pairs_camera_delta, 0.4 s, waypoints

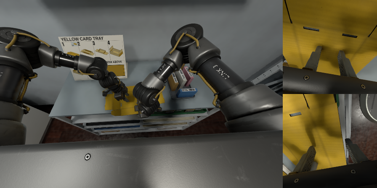R -16 99 620, -24 22 94, 11 97 -20, 70. L -99 26 658, 34 47 81, -8 -85 52, 39. Base. Head -3 58. Camera 589, 0 -53 -85

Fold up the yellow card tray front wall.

R: position x=+0 y=-7 z=+4 rotation rx=+0.0 ry=-0.4 rz=-0.6 | L: position x=+1 y=+8 z=+7 rotation rx=-0.4 ry=-0.1 rz=+0.1 grip=+1 | base forward=+0 left=+0 turn_left=+0.0
